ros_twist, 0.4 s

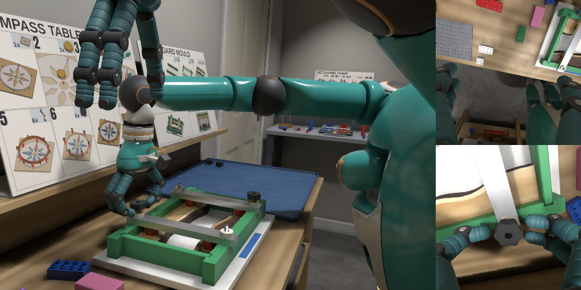R 581 73 944, -1 0 -100, 39 92 0, 40, tips 0 -29 130, 12 28 131, -12 28 131. L 470 337 1199, 0 0 -100, 0 -100 0, 126, tips 0 75 145, 12 -74 147, -12 -74 147. Base. Camera 298 702 1218, 19 -96 -19, -98 -20 5

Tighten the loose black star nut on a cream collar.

right_twist: {linear: {x: -0.001, y: -0.002, z: 0.002}, angular: {x: 0.02, y: 0.00, z: 2.01}}
right_gripper: {position: 0.040}
right_thumb: {thumb_x: 0.000, thumb_y: 0.000, thumb_z: 0.000}
right_index: {index_x: 0.000, index_y: 0.000, index_z: 0.000}
right_middle: {middle_x: 0.000, middle_y: 0.000, middle_z: 0.000}
left_twist: {linear: {x: 0.000, y: 0.000, z: 0.000}, angular: {x: 0.00, y: 0.00, z: 0.00}}
left_gripper: {position: 0.126}
left_thumb: {thumb_x: 0.000, thumb_y: 0.000, thumb_z: 0.000}
left_index: {index_x: 0.000, index_y: 0.000, index_z: 0.000}
left_middle: {middle_x: 0.000, middle_y: 0.000, middle_z: 0.000}
cmd_vel: {linear: {x: 0.000, y: 0.000}, angular: {z: 0.000}}
